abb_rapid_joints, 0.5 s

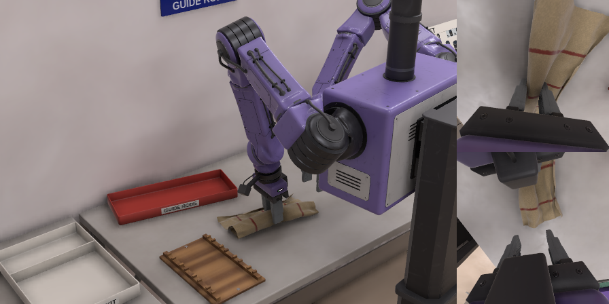R joints 116 18 50 129 -71 -60 41, 309 -53 890, -1 0 -100, 97 -24 -1, 54. L joints 126 -5 25 121 -59 -13 -21, 345 68 824, -3 -13 -99, 97 -23 0, 27. Torso joints 785. Base. Camera -678 1210 1815, 64 -61 -46, -70 -72 -2
T_ROB_R: MoveAbsJ [116.3,18.2,50.2,129.2,-71.4,-59.5,40.6], vmax, fine, tool0;
T_ROB_R: g_MoveTo 54.0;
T_ROB_L: MoveAbsJ [125.5,-4.8,24.8,121.2,-58.6,-12.6,-20.6], vmax, fine, tool0;
T_ROB_L: g_MoveTo 26.9;
Set_torso [784.5];
Set_base [0.0,0.0,0.0];

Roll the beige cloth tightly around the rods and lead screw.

T_ROB_R: MoveAbsJ [120.5,25.3,46.1,138.1,-75.4,-58.8,41.7], vmax, fine, tool0;
T_ROB_L: MoveAbsJ [127.6,-9.3,26.0,120.4,-55.7,-16.3,-17.3], vmax, fine, tool0;
T_ROB_L: g_MoveTo 20.3;
Set_base [0.1,0.0,0.0];
